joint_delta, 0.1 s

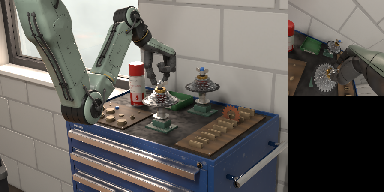R joints -35 15 118 -19 -100 24, 548 261 176, 0 0 -100, 100 3 0, 12, tips 19 34 149, 21 78 150, 8 53 89, -13 49 79. Torso joints 841. Base. Camera -190 -1109 656, 42 85 -33, 89 -46 -5

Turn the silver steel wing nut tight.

R516506515540495443499t501500500i500500500m500500501r500500500 B500500500
